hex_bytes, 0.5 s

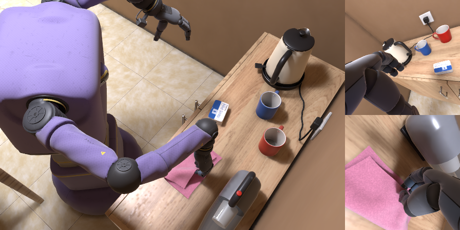R 62 1023 388, -52 84 14, 53 45 -72, 0, tips 22 54 94, 26 66 107, 7 66 107. L -14 734 719, 0 100 0, -99 0 -11, 83, tips 17 11 104, 26 -92 107, 7 -92 107. Camera 1081, -1 87 50, 100 2 0

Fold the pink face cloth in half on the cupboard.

870A467FC8567EE7F2FFF800800800800800800800800800801800800800800801000800800800800800800800800800
